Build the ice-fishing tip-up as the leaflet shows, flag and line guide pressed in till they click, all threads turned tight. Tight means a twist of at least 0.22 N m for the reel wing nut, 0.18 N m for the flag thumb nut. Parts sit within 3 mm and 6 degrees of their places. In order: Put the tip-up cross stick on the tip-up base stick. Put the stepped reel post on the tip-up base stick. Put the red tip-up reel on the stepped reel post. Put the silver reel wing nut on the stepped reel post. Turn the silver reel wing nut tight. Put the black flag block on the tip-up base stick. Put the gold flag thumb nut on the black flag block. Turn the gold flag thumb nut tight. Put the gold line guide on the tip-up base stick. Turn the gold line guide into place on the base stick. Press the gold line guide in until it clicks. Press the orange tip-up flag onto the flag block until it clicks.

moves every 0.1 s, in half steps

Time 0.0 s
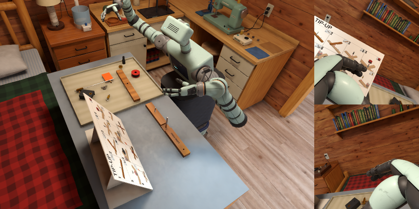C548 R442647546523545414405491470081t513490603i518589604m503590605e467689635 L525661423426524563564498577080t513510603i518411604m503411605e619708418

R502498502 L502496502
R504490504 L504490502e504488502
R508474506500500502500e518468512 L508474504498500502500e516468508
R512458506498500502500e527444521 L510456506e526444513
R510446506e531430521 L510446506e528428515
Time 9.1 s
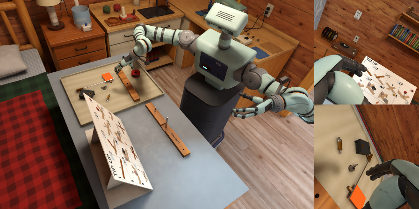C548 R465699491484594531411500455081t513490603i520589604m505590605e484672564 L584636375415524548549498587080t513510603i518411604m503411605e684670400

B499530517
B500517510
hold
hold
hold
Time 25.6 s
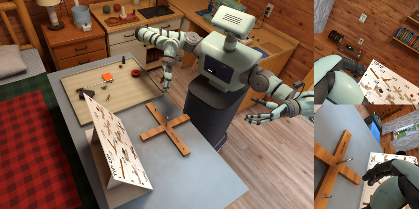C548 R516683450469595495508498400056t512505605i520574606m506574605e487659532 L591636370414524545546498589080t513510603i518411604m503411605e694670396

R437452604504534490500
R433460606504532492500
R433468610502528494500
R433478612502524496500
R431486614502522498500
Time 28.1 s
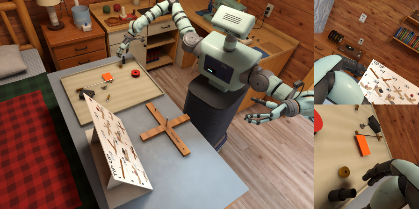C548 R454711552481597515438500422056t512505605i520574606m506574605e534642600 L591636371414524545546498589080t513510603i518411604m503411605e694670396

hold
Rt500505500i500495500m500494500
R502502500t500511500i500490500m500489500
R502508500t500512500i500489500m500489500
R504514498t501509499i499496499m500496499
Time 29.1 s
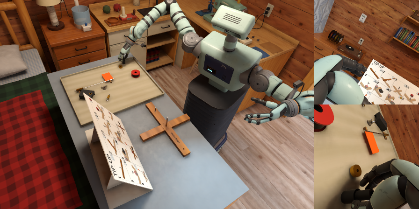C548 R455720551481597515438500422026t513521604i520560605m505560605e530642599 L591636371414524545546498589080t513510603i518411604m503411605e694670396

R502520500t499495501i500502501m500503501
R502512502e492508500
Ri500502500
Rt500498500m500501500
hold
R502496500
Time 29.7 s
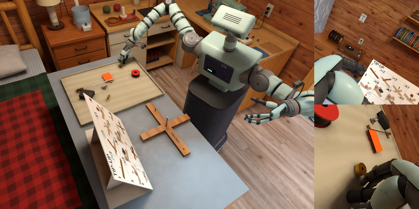C548 R455723551481597515438500422032t512517604i520561605m505562605e528643598 L591636371414524545546498589080t513510603i518411604m503411605e694670396

hold
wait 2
Rt500503500i500497500m500497500
Rt500505500i500495500m500495500
Ri500495500m500495500
Rt500505500i500495500m500495500
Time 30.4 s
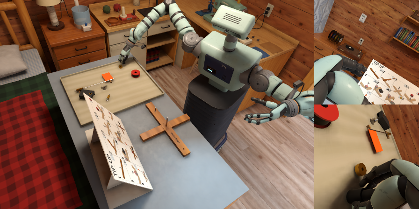C548 R455723551481597515438500422024t512521604i520557605m505558605e528643598 L591636371414524545546498589080t513510603i518411604m503411605e694670396

Rt500504500i500495500m500495500
Rt500504500i500495500m500495500
Rt500504500i500495500m500495500
Rt500499500i500500499m500495500
Rt501504499i499498499m500499499
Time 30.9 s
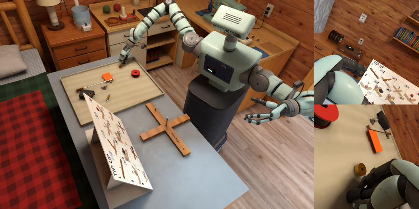C548 R455723551481597515438500422016t512524605i520553606m505552606e528643598 L591636371414524545546498589080t513510603i518411604m503411605e694670396

Rt501511497i499495498m500497498
Rt502515495i499493498m500496497
Rt501511497i499494499m500496498
hold
Rt501510497i499493498m500495498
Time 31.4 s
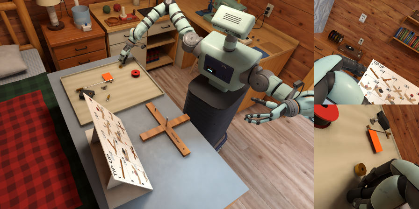C548 R455723551481597515438500422015t513525604i520553606m505552605e528643598 L591636371414524545546498589080t513510603i518411604m503411605e694670396

hold
Rt501511497
hold
Rt501512497
R502496502
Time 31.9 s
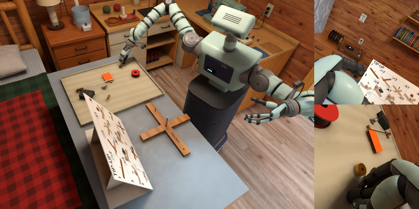C548 R455723551481597515438500422015t512525604i520552605m506552605e528643598 L591636371414524545546498589080t513510603i518411604m503411605e694670396

R502488502i499493498
R502476498t502513496
R502458484500494500500
R505446466500486500500m499495498
R512446436500476500500t502513496i498492498m499494498
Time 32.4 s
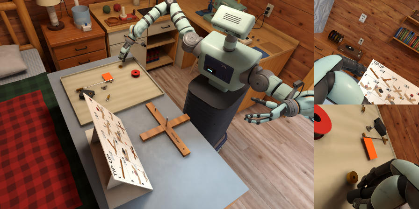C548 R455715547480597514442500419014t513525604i521552605m505552605e530642599 L591636371414524545546498589080t513510603i518411604m503411605e694670396

R516450408500468500500t502514496i498492497
R523460393500464500500i498491497
R527468385498462498500
R531474385498462500500
R535478385498460500500
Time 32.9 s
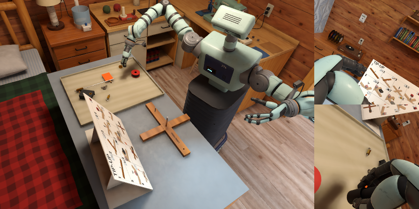C548 R461705517477597507473500404014t513525604i520552605m505551605e519645593 L591636371414524545546498589080t513510603i518411604m503411605e694670396

R539482387498460500500
R543484385498462500500
R547484387498462500500
R549486389498460500500
R553488391498460500500
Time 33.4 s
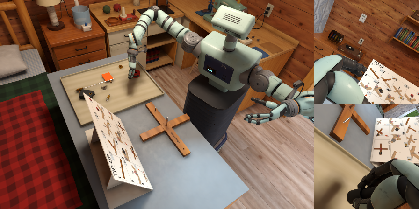C548 R473701485476597498511500401014t513525604i520552605m505551605e502650577 L591636371414524545546498589080t513510603i518411604m503411605e694670396

R557488393498462500500e448512415
R561490396500462500500e454508409
R563490398498462500500e461512403
R567492400498460500500e467516399
R569492402498460500500e475514395
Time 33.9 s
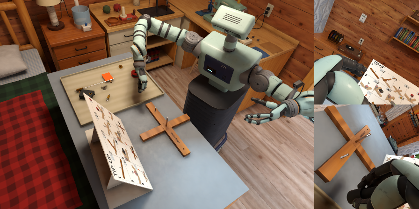C548 R490699455479597489547500412014t513525604i520552605m505551605e490653552 L591636371414524545546498589080t513510603i518411604m503411605e694670396

R573494404498462500500e485512392
R576496408498462500500
R578492410498462500500
R580496412498462500500
R580496418496464500500t500514496
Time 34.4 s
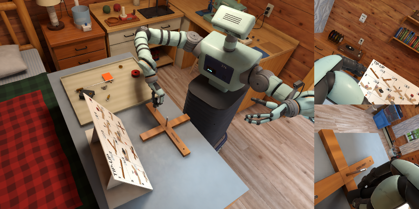C548 R512699428485597483576500435014t513525604i520552605m505551605e489657521 L591636370414524545546498589080t513510603i518411604m503411605e694670396

R574496428496468500500e527512403
R555496447498476500500
R537496469498484500500
R516496488
R504496500
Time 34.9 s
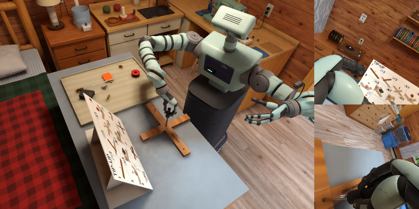C548 R525699414489597479587500452014t511525604i520552605m505551605e495659504 L591636370414524545546498589080t513510603i518411604m503411605e694670396

hold
hold
R500502504502500498500
R500508504506500498500
R498512504506500498500
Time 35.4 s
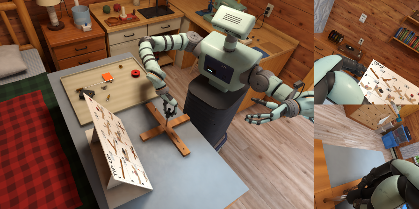C548 R525700415490598481587500451014t511525604i520552605m505551605e495660503 L591636370414524545546498589080t513510603i518411604m503411605e694670396

R500512504504500498500t503514496
R500510504
R500508504
hold
hold
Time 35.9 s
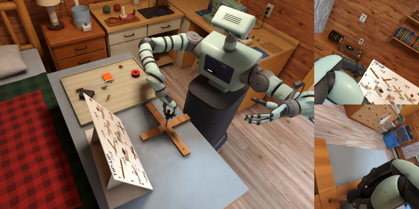C548 R525703415491598483587500451014t512525604i520552605m505551605e495661503 L591636370414524545546498589080t513510603i518411604m503411605e694670396

hold
R500510504
R500526504
R500540504
R500552504
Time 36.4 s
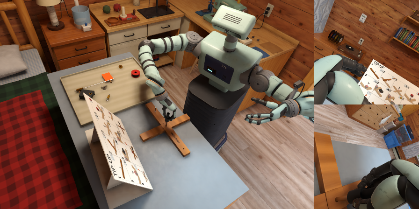C548 R525710415491598483587500451014t512525604i520552605m505551605e494665503 L591636371414524545546498589080t513510603i518411604m503411605e694670396

R500554502
R500548502
R502530504e502516496
R502514504e502504496
R500504504
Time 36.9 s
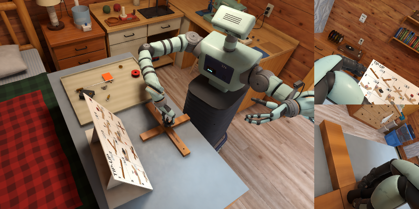C548 R525720415491598483587500451014t512525604i520552605m505551605e494670503 L591636370414524545546498589080t513510603i518411604m503411605e694670396

hold
hold
R500498502t501511497i499493498m500497499
R500496502t500504499i500498499m500499499
R500492504t500499500i500501500m500501500
R500486504t500499500i500501500m500501500
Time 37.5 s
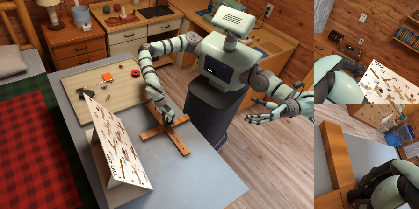C548 R525719415491598483587500451017t512524605i520553605m505553605e494670503 L591636370414524545546498589080t513510603i518411604m503411605e694670396

R500470502t500498500i500502500m500502500
R500454504t500498500i500502500m500502500
R492438510500510500500t500494500i500506500m500506500
R480426517500522500500t500490500i500511500m500511500
R461420533498536502500t500485500i500515500m500516500
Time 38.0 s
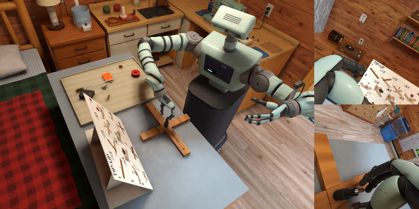C548 R522704417488598484581500441033t512516605i520562606m505561605e493662506 L591636370414524545546498589080t513510603i518411604m503411605e694670396

R445422547498550502500t501483500i500517500m501518500e486432570
R434432558498558502500t501482500i499518500m501518500
R428440566498560504500t500484500i499516500m501516500
R428450572498562504500
R430458576500560502500
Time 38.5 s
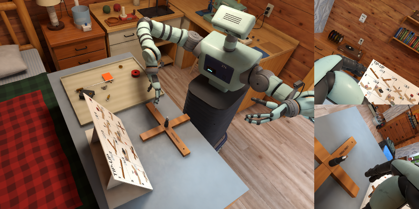C548 R502688435478597491537500407079t512494604i520586605m506585606e491645529 L591636371414524545546498589080t513510603i518411604m503411605e694670396

R432466584500554502500
R434472592500544504500
R435480600500526504500
R439486606
R445494615502496500500
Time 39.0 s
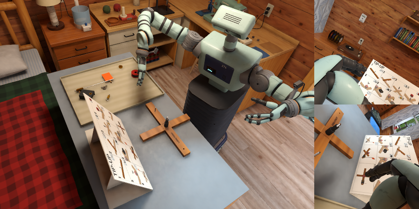C548 R486682458474596496510499401080t512493604i520586605m506585606e494643556 L591636371414524545546498589080t513510603i518411604m503411605e694670396

R451502619502490502500
R459510621502486502500
R469518621502484500500
R479528621502486500500
R487540618502486502500e560516576
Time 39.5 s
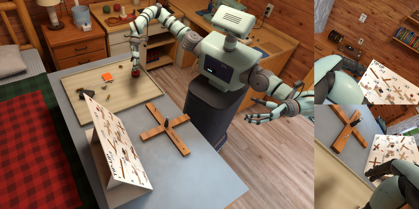C548 R475688495473596493522499403080t512493604i520586605m506585606e508647584 L591636371414524545546498589080t513510603i518411604m503411605e694670396

R495554612502484502500
R501566604502484500500
R506578590502486500500
R508582574502488502500
R509564552502490500500
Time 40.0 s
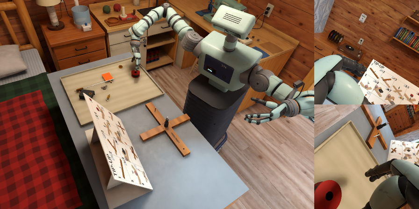C548 R476708519473596489535499406080t512493604i520586605m506585606e523651598 L591636371414524545546498589080t513510603i518411604m503411605e694670396

R507542530500494500500
R504520514
R502502506502498500500
hold
hold
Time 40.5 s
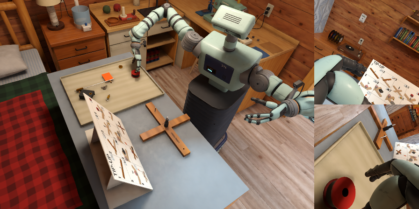C548 R477712522473596489537500407080t512493604i520586605m506585606e524652600 L591636371414524545546498589080t513510603i518411604m503411605e694670396

R500498500
hold
R502504500t500506500i500497500m500496500
R504516498
R506530496i501497500m500496500
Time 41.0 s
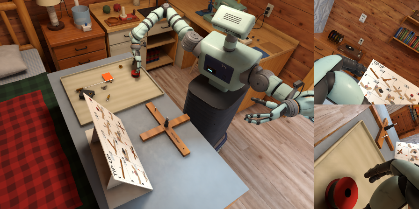C548 R477715521473596489537500407072t512498604i519583606m506582605e524652599 L591636371414524545546498589080t513510603i518411604m503411605e694670396

R508546494t500501500i501498500m499500500
R506546496t500507501i500497500m500496500
R504532500t501500500i500499500m500498500
R502516502t500503500m500499500
Rt500497500i500500499
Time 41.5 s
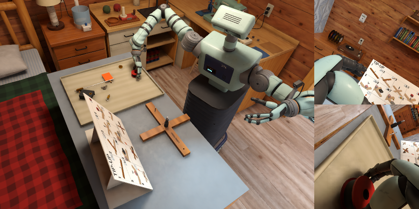C548 R478725520473596489537500407066t513501605i520580606m505580606e520652597 L591636371414524545546498589080t513510603i518411604m503411605e694670396

Rt500498500i500499500
R502496500
hold
Rt500504500i500496500m500495500
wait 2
Rt500504500i500496500m500495500
